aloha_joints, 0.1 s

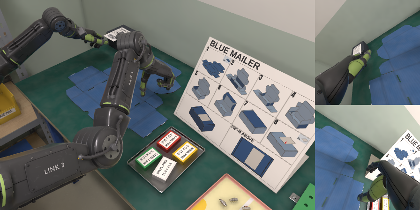R joints 60 -1 -33 61 9 -91 41, 649 -69 922, -11 2 -99, 97 -23 -11, 79, tips 15 0 124, 23 93 126, 6 94 125, -10 40 66, -22 39 60. L joints 46 23 -18 78 18 -78 21, 649 296 905, 6 1 -100, -98 -18 -6, 0, tips 64 -96 80, 23 -81 105, 5 -84 111, -13 -78 106, -32 -69 91. Torso joints 412. Base. Camera 153 -557 1506, 52 50 -69, 69 -72 0
[0.797, 0.409, -0.321, 1.364, 0.313, -1.369, 0.371, 0.00, 0.064, -0.096, 0.080, 0.023, -0.081, 0.105, 0.005, -0.084, 0.111, -0.013, -0.078, 0.106, -0.032, -0.069, 0.091, 1.051, -0.014, -0.584, 1.072, 0.166, -1.588, 0.713, 0.82, 0.015, 0.000, 0.124, 0.023, 0.093, 0.126, 0.006, 0.094, 0.125, -0.010, 0.040, 0.066, -0.022, 0.039, 0.060, 0.412, 0.000, 0.000, 0.000]

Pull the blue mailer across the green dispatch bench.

[0.754, 0.392, -0.329, 1.293, 0.290, -1.257, 0.370, 0.00, 0.064, -0.096, 0.079, 0.023, -0.081, 0.105, 0.004, -0.084, 0.111, -0.013, -0.078, 0.106, -0.032, -0.069, 0.091, 1.008, -0.022, -0.595, 1.002, 0.143, -1.481, 0.725, 0.60, 0.015, 0.012, 0.124, 0.024, 0.082, 0.126, 0.006, 0.082, 0.125, -0.010, 0.041, 0.067, -0.021, 0.039, 0.060, 0.412, 0.000, 0.000, 0.000]
